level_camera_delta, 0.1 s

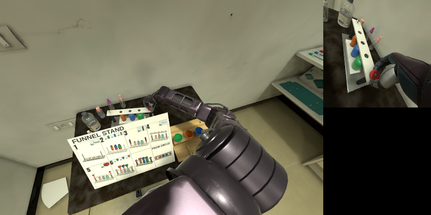R -73 613 468, 0 100 0, -74 -1 67, 23, tips 12 21 104, 20 57 105, 5 56 104, -9 35 47, -18 35 43. Base. Head -42 52. Camera 742, 0 79 61, 100 0 0

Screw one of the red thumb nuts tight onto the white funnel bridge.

R500500500499460499506t500497500i500505500m500504500r500500500l501499500 B500500500 E500500
